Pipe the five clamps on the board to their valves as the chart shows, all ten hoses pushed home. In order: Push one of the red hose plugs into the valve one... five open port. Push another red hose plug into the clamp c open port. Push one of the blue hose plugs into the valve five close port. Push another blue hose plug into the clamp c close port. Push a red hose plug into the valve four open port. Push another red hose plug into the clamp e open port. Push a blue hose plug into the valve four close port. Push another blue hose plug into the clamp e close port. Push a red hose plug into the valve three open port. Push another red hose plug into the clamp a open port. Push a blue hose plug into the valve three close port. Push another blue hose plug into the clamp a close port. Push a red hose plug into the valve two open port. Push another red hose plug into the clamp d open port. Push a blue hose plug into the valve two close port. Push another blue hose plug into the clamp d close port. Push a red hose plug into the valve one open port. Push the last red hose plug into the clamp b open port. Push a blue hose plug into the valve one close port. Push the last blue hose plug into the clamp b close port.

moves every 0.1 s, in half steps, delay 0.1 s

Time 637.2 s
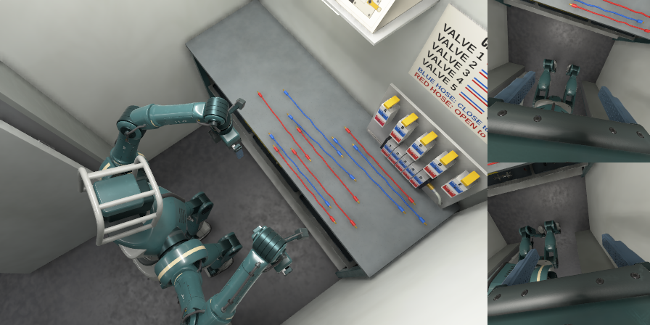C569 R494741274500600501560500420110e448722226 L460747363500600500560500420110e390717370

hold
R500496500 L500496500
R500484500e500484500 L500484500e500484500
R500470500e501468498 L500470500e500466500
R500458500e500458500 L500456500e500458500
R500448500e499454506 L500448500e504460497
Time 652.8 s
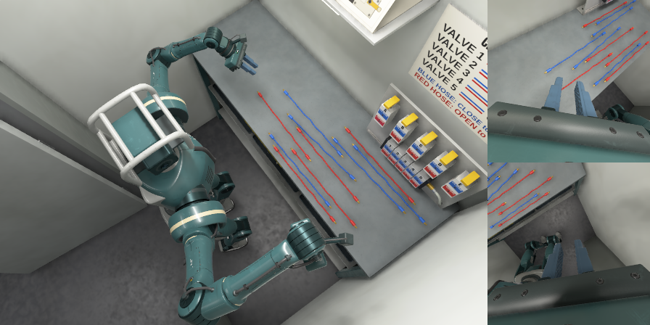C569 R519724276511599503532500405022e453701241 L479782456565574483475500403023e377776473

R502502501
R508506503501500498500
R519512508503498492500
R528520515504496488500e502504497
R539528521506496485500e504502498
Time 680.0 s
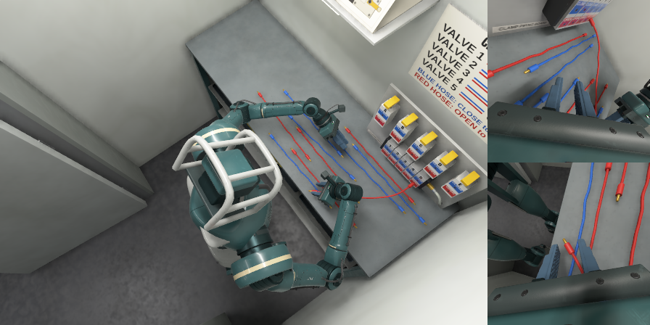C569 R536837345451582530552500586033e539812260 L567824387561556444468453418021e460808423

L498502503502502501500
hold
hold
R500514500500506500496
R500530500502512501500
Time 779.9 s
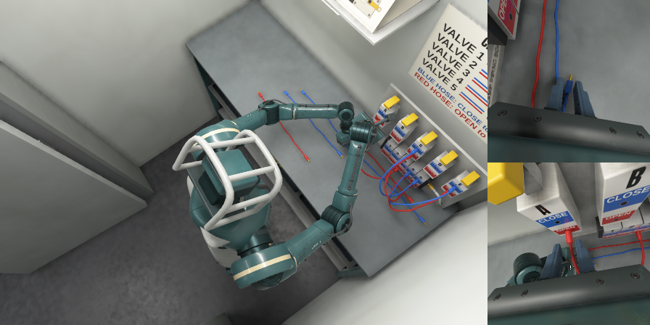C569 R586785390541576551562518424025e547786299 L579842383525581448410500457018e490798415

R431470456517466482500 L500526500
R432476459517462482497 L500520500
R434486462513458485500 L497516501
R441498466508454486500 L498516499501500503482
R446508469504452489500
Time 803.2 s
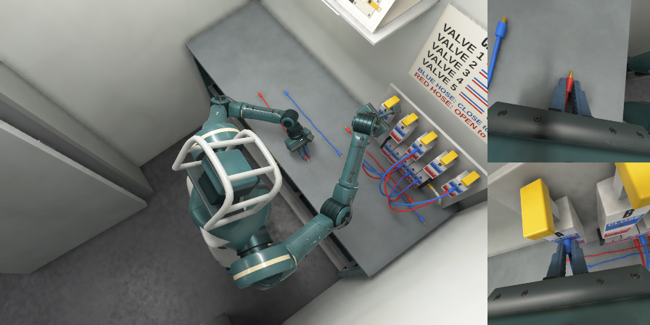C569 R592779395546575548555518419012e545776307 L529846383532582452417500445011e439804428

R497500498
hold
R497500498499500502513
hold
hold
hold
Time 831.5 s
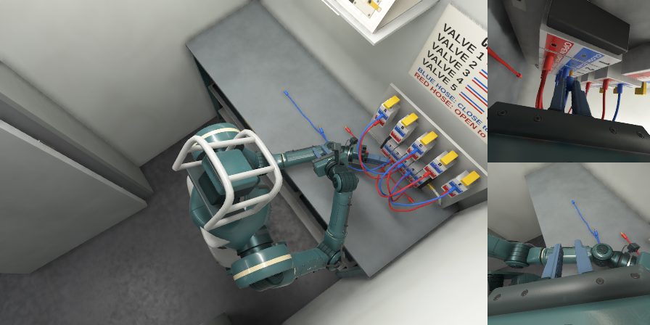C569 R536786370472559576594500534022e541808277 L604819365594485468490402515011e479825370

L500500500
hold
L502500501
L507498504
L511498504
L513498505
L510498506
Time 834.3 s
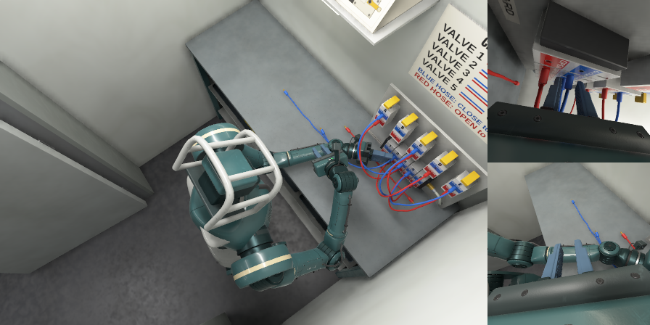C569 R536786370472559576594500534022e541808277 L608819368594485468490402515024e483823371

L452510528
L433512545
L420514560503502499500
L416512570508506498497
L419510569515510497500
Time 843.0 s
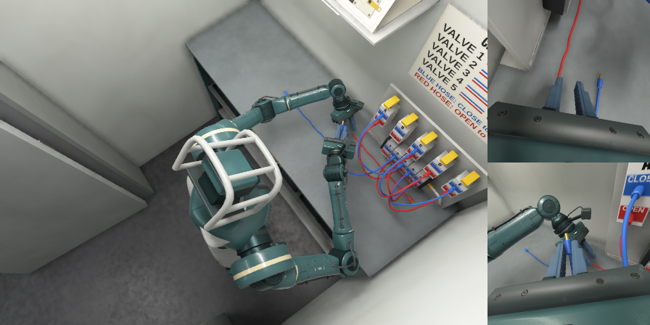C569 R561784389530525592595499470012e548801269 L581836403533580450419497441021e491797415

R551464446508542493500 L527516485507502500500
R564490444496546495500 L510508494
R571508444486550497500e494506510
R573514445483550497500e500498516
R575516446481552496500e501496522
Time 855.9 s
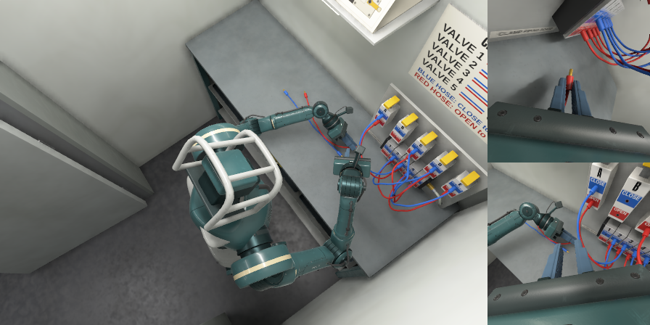C569 R558776364513563577599488492022e544803279 L578831385568545441477437425012e467819406

R390540555505450515500 L493484475462466506500
R398536550505456515500 L492484474462466506500
R413530543505462512500 L494486474462466506500
R438520531504472509500 L499488474462466506500
R464512519501482505500 L509490475465468505500
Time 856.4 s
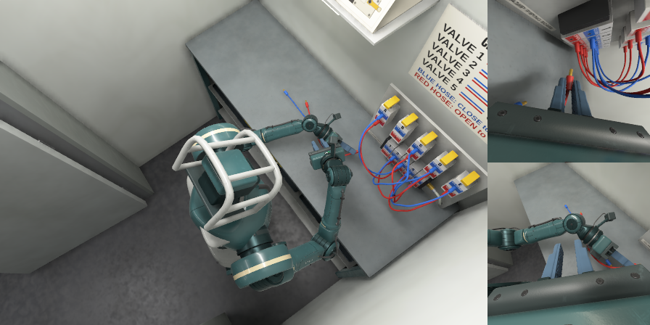C569 R533785377476559577595499530022e536809285 L576827378583529453502414450011e458827394

R483504506 L531496478468470504500
R497502501 L550504480472474505500
L569512484477478503500
L574514487484484504500
R500500500 L563512490489490503500
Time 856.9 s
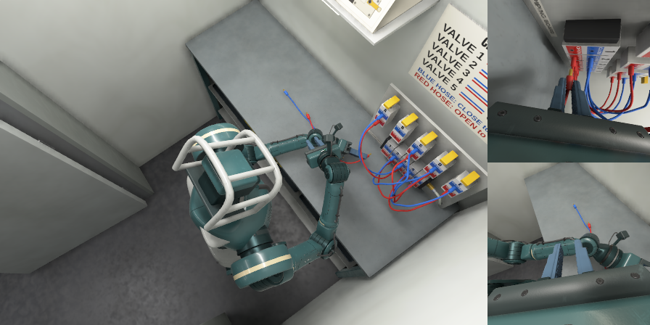C569 R531786378473558576594500533022e535810286 L591828373592522467514404474011e468828379

L547508495495494501500
L529506498
L516504500
hold
hold
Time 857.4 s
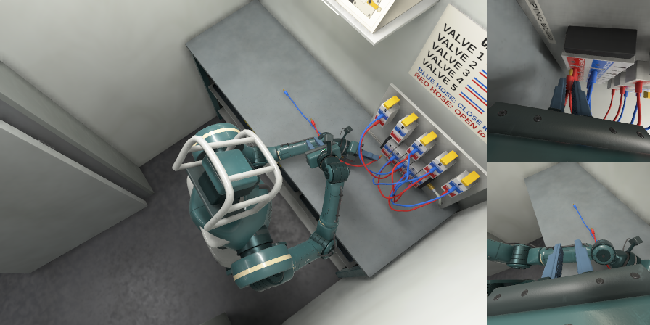C569 R531786378473558576594500533022e535810286 L598829373592522469515404477011e474826378

hold
hold
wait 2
L506500506
L511500509
L511498509
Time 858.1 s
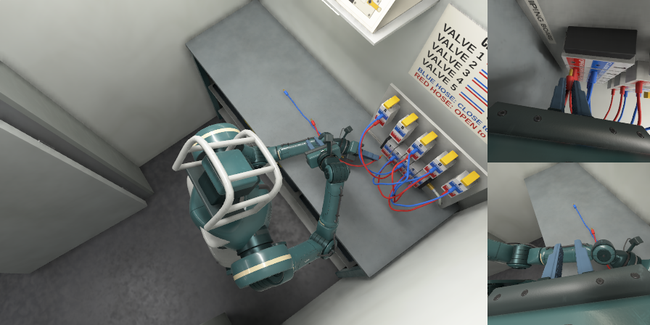C569 R531786378473558577594500533022e535810286 L599829373592522469515404477011e475826379

L509498508
L509500508
L511500509
L514500512
L517500514500498500500
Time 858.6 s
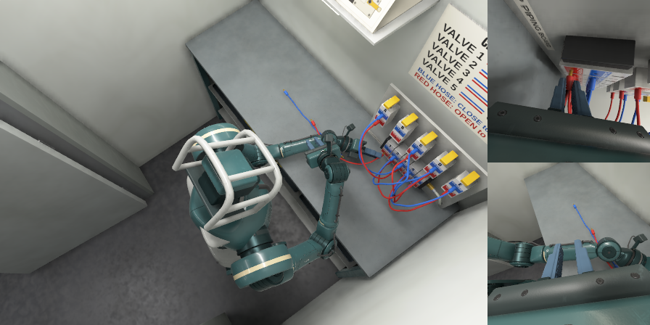C569 R530786378473558577594500533022e535810286 L602829375592522468515404477011e478824380

L518500517
L520500518
L520500518
hold
L506500506
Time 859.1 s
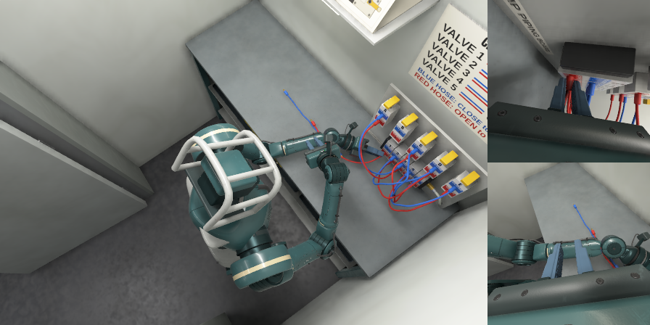C569 R530786377473558577594500533022e535810286 L604829377592522467515404477011e480823382

L498500499
L497500498
hold
hold
L497500498500500500513
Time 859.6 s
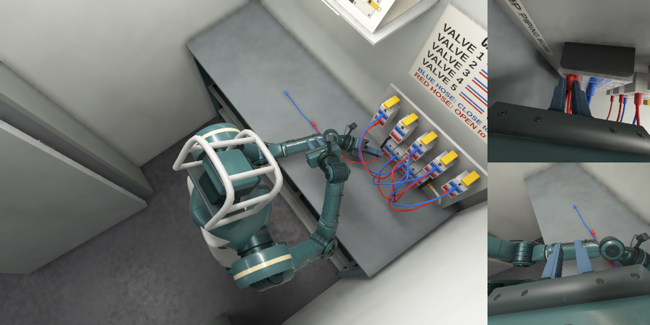C569 R531786378473558576594500533022e535810286 L604829377593522469515404477011e479824380

hold
hold
L500500500
L495498501
L485496503
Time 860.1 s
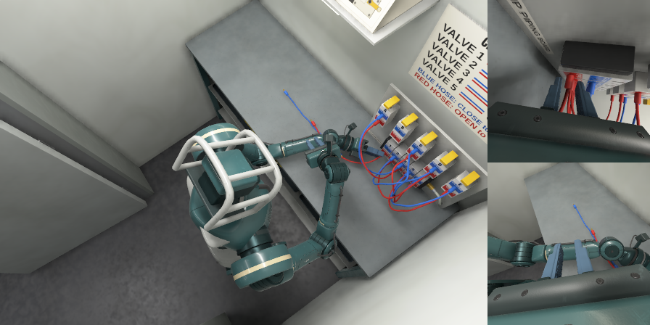C569 R531786378473558576594500533022e535810286 L603829376593522469515404477024e478824380

L467494506
L444490514
L423484523
L404480530501502498500
L398480541507506500497
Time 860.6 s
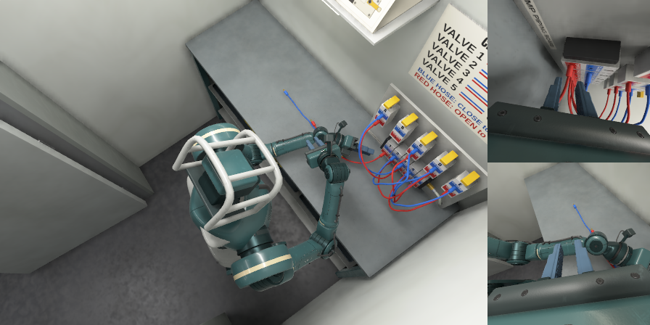C569 R531786378473558577594500533022e535810286 L588826380593522469515404477024e463829383

L403484553514514499500e420500556
L413490568523520497500e432486574
L422496580530526496500e443472587
L430500587534532497500e457462588
L432500590537534496500e468458581
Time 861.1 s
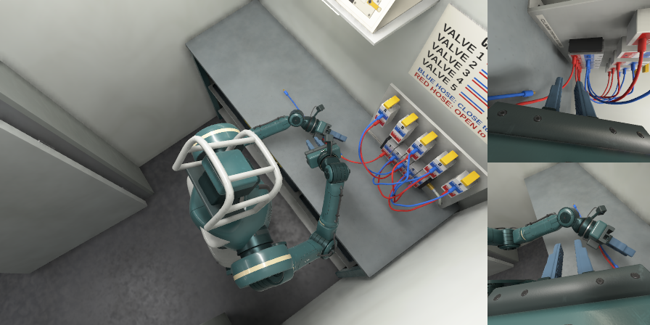C569 R531786378473558577594500533022e535810286 L563823397587528459508411456021e444824402

L433500593540534495500
L431500592540534495500
L431500592537532496500
L433502593537532496500
L436502588537532496500
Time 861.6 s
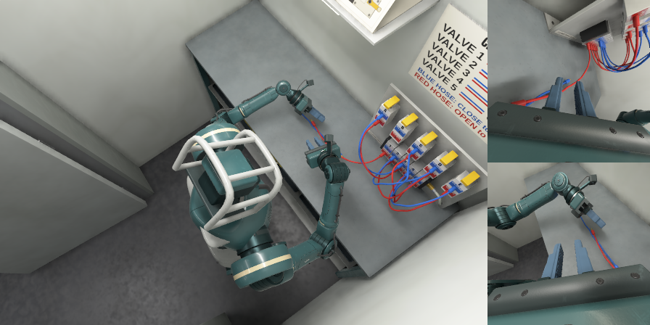C569 R531786378473558577594500533022e535810286 L544824422573543447487432428021e438812419

L440502581534528497500
L452502564527522497500
L468502544519516499500
L483502525512510500500
L492500509
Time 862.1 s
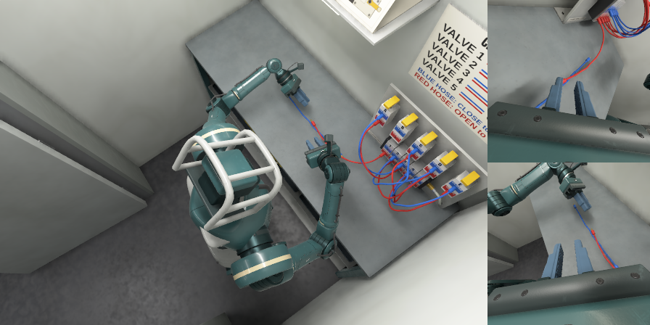C569 R531786378473558577594500533022e535810286 L531824440562555444469452418021e437804427

L499500502
hold
hold
B499502500
B498508500
B496515500
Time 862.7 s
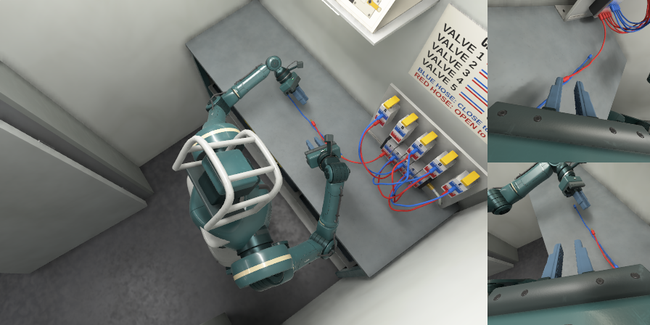C569 R530786378473558577594500533022e535810287 L530824440561556444468453418021e436804428

B494522500
B493528500
B493531500
B493531500
B493528500
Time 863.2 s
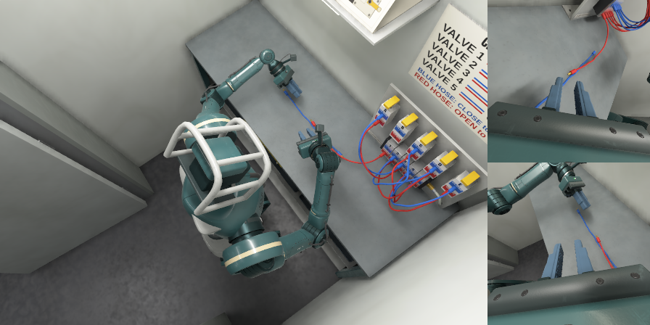C569 R522786390473558576594500533022e526810300 L522824453561556444468453418021e427804441

B493524500
B495518500
B497511499
hold
hold
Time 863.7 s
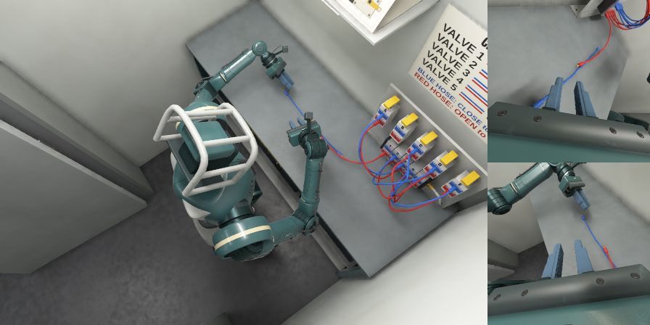C569 R516786399473559576594500533022e521810307 L515824461561556444468453418021e422804448

hold
hold
hold
R508520509497498498500
R519542520492498498500
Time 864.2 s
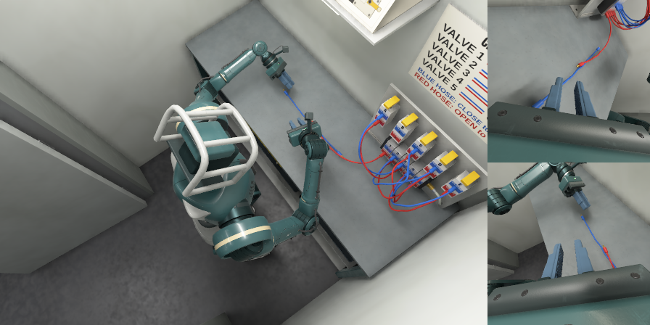C569 R516786398473559576594500533022e521809307 L516824461561556444468453418021e422804448

R529566530487496495500
R537584540483496493500
R542594543482496492500
R542596543482494492500
R542594543482494492500
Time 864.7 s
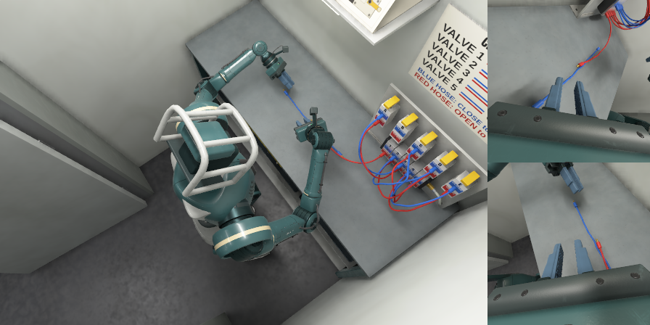C569 R526808408474570566593500537022e522806311 L516824461561556444468453418021e422804448

R541594544483496493500
R543592545486496492500
R543588545488496493500
R535570536490498494500
R525546526493500496500
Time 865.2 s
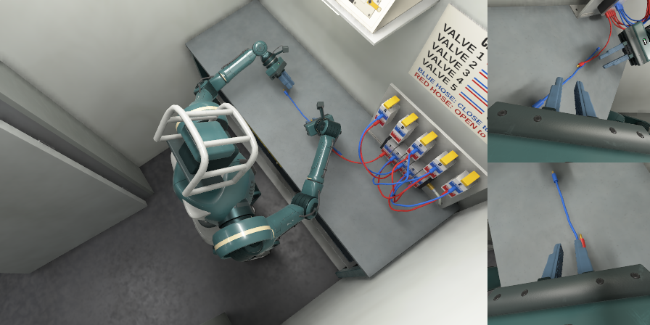C569 R537833420475581554591500542022e521798324 L516824461561556444468453418021e422804448

R513522514497500498500
R504506505
hold
hold
hold
R504510498500510500500
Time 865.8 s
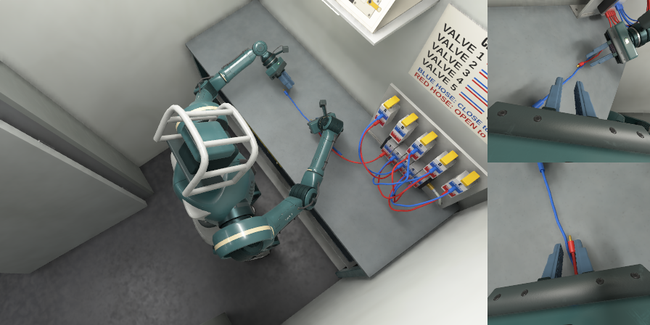C569 R539837423476582552591500542022e520795327 L516824461561556444468453418021e422804448

R507522495502518501500
R505526496
R501522498500504500500
R502514501
R505506503
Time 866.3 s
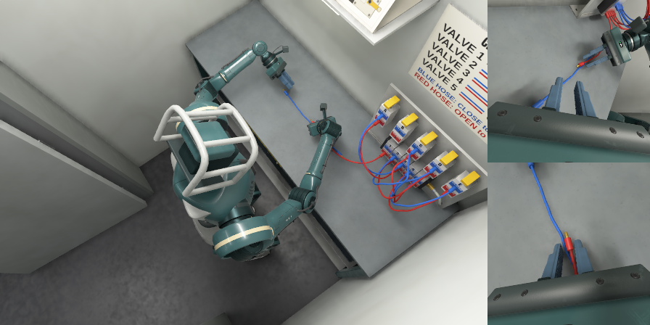C569 R540842422480582554594500534022e519799325 L516824461561556444468453418021e422804448

R513500505
R520500509
R520500509
R517500507
R511506504
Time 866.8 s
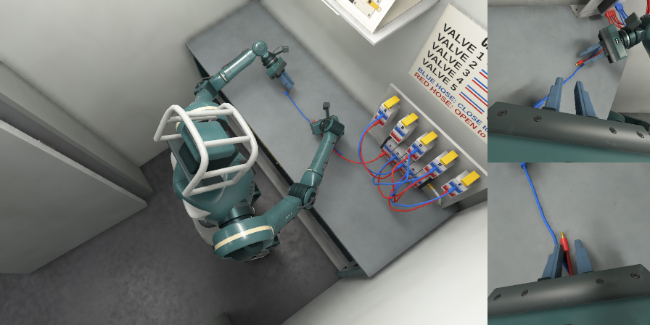C569 R545843424480582554594500534022e519794329 L516824461561556444468453418021e422804448

R503512502
R500514500500500500497
R500518500
hold
R502518501498502499481
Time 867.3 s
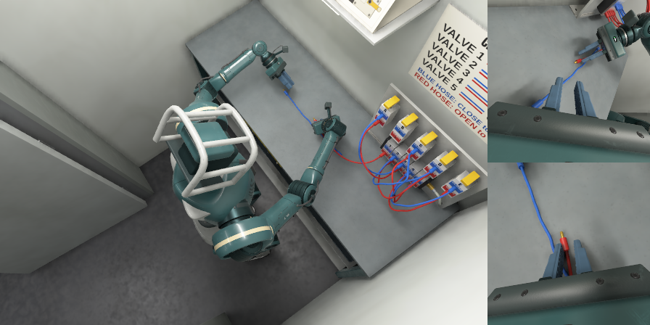C569 R545843424480581555594500534019e519793330 L516824461561556444468453418021e422804448

hold
R501520498
R501520498
hold
hold
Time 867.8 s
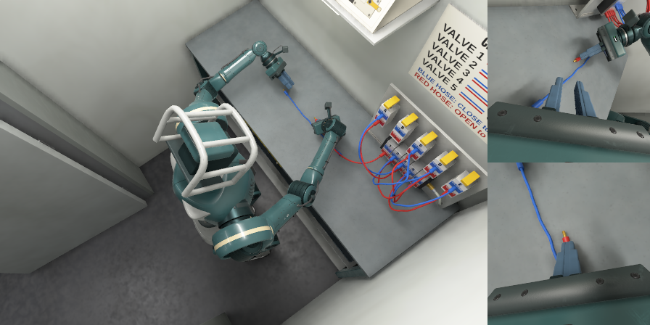C569 R545843425480581555594500534000e519793330 L515824461561556444468453418021e422804448

R501506498
R501492498496500500522
R502474497498500499500
R500462496
R500476496
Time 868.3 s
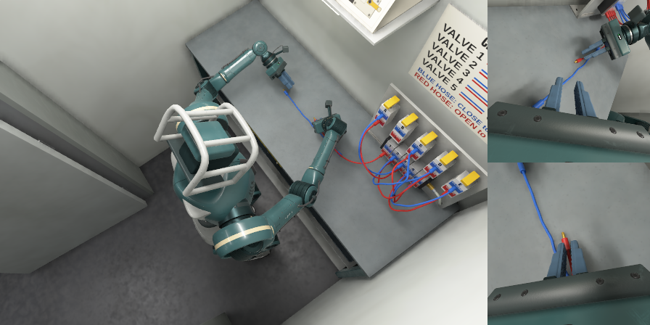C569 R546838424481582554594500534019e520794328 L516824461561556444468453418021e422804448

hold
hold
hold
hold
R494512506500506500500
R490524510500510500500
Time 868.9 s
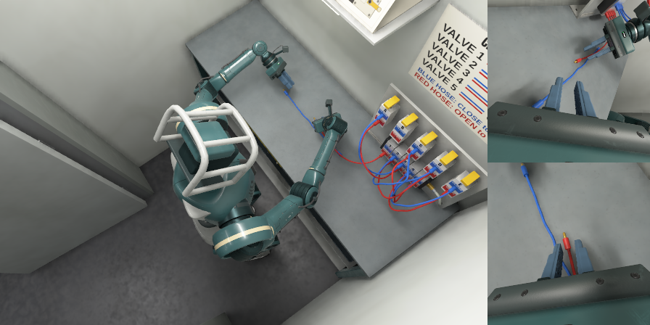C569 R545838424482582555595500532022e520794328 L516824461561556444468453418021e422804448

R492528507
R496528502
R500524500
R500518500
R500512500
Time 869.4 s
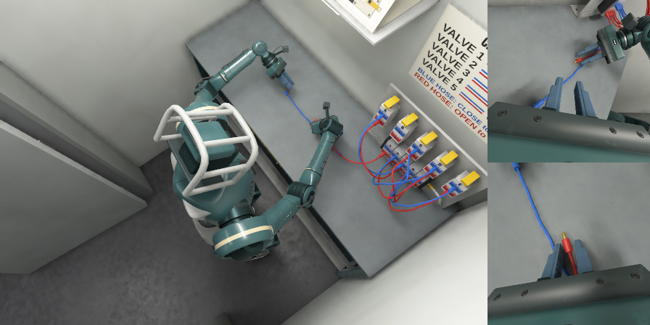C569 R544845425483582555595500530022e518795329 L516824461561556444468453418021e422804448

hold
R500502500500502500478
hold
hold
hold
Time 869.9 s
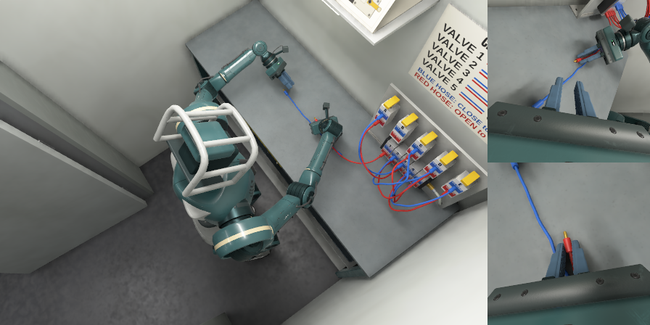C569 R544845425483582555596500529012e518796329 L516824461561556444468453418021e422804448

hold
hold
R500494500 L511504485505504499500
R501480498 L523506467514510499500
R500460491503506499500 L538510441523518499500
R499444477504514500500 L552516421532524497500
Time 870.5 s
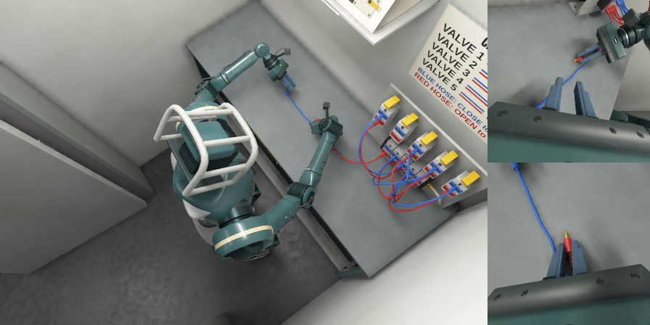C569 R544842425484582555596500528012e519797326 L519825456558560445463459416021e425805448

R499434461509524500500 L559518412536528497500
R500426447512530500500 L560518410538530498500
R500422436514538499500 L563520405536528497500
R499418428516544500500 L564522400534526496500
R501416425518546501500 L566520397529522498500
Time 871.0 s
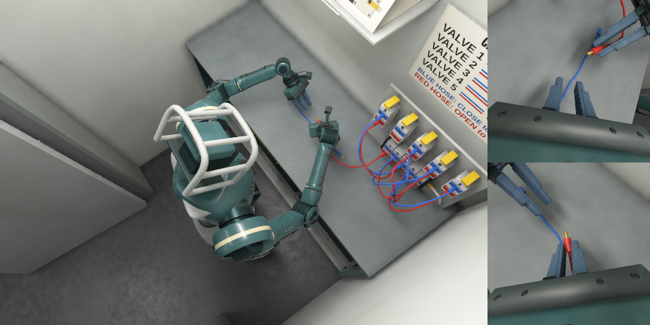C569 R544823411502576566600497500012e520810307 L536831431546576454440488421021e442808445

R507416423516546500500 L568518396520516497500
R519420426514544499500 L570518397510508499500
R536424429513542498500 L571518395504502500500
R556428433508540498500 L566518400503500499500
R574430434505538499500 L562516407
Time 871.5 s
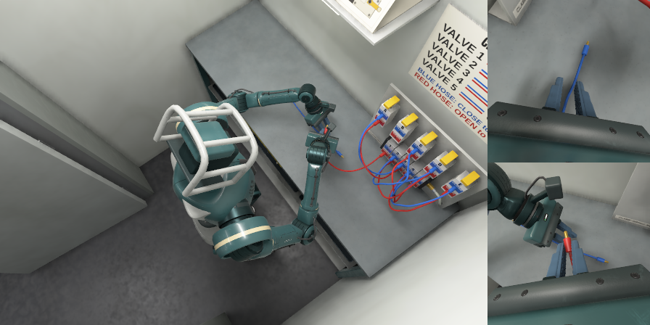C569 R550801391531566569591499459012e520813298 L556836402542582460432499427021e463811432

R581432435505538499500 L549512427500500500500
R585434436504538498500 L532508452
R583438439502536497500 L516504477
R582446445501534498500 L504502493
R579468458498530503500
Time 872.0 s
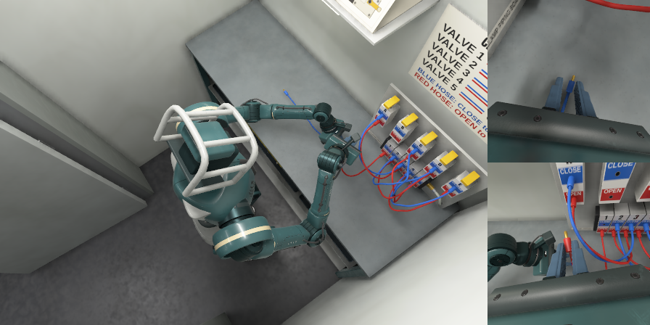C569 R572782373555562556572500430012e529805297 L566838388542582461432500427021e472811425

R577492475492524509500
R573522493488518516500
R567542508485512519500
R556546516486506517500
R544538516489504515500
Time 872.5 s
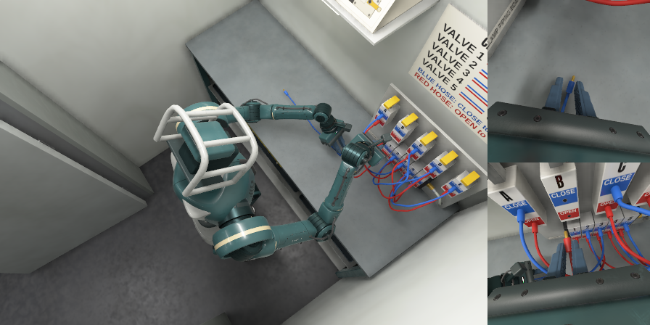C569 R592786370554574539558500419012e535795302 L566838388542582461432500427021e472811425

R530526512495502509500
R516514509498500503500
R507504504
hold
hold
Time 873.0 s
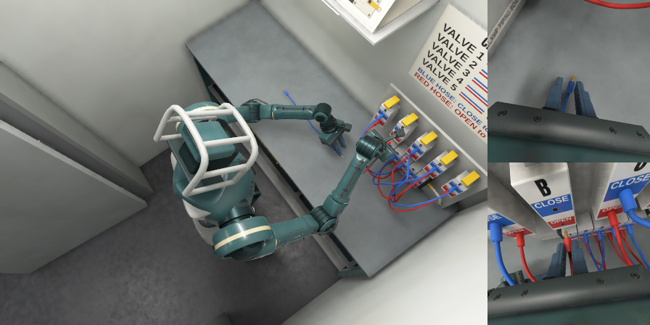C569 R598791372550579535557500418012e536793304 L566838388542582461432500427021e472811425

hold
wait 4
R502502504 L496510495501512498500
R505502507 L493522492501522498500
R507500508 L494530494500518500500
R508500507 L498530496500510500500
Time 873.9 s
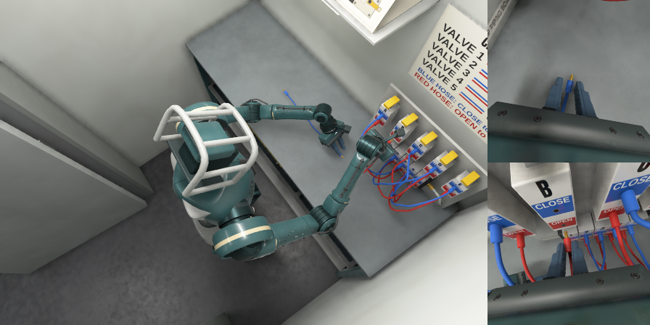C569 R599791373550579535557500418012e536792305 L565842387538582457425500434021e472811424

R506500506 L498528496
R506500506 L498524499
R509500505 L500514500
R512500507 L500508500502500501479
R512500507
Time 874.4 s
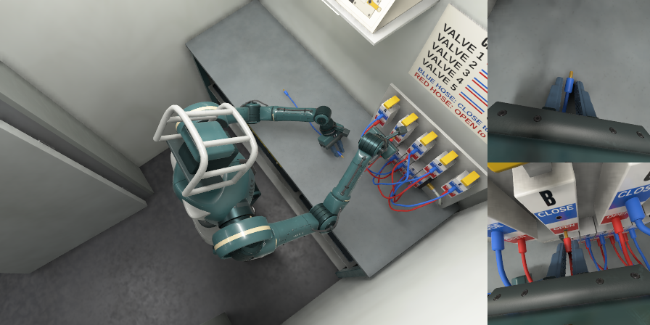C569 R601791375550579535557500418012e536790307 L565846387537582456423500436021e471812424

R511500509
hold
hold
hold
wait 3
R508500507
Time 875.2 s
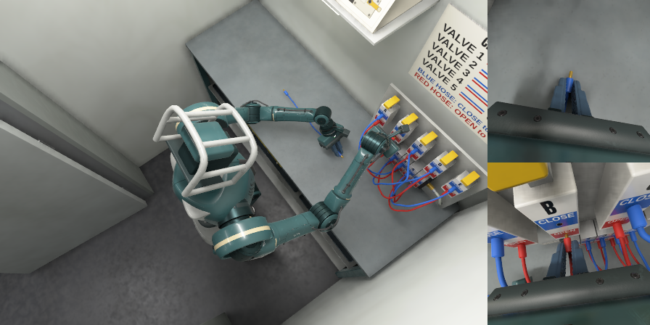C569 R602791376550579535557500418012e536789307 L564846386537582456423500436011e471812424

R511500509
R516500512
R520500514
R520502514502500497500
R512502507
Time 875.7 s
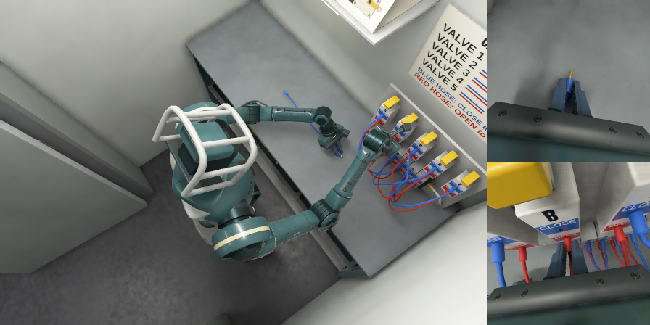C569 R604791377549580534557500418012e537787309 L564846386537582456423501436011e471812424

R503502502
R497502498
R495502497
L501508503
hold
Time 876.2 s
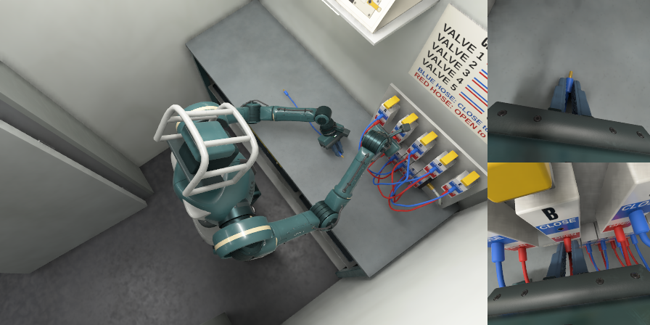C569 R604791377551578535557500418012e537789308 L565846386537582456423500436011e471812424

hold
R495500497499500502513
hold
hold
hold
R500498500 L499502502
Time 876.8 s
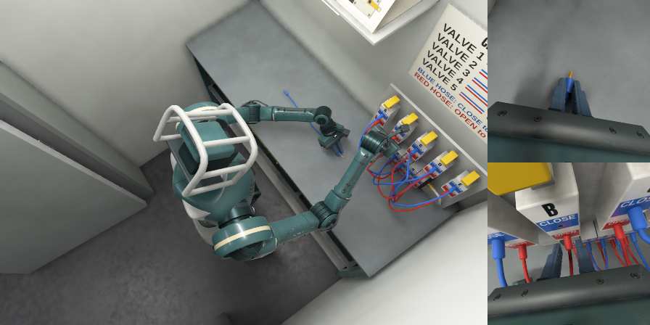C569 R603791376551579535557500418025e536789308 L565846386537582456423500436011e471812424

R494492494 L499494502
R480482491501496498500 L502482501495498501500
R461472487505490496500 L504468498487494502500
R441466487511480493500 L506466494477488503500
R424466489515472490500 L507470492468482505500
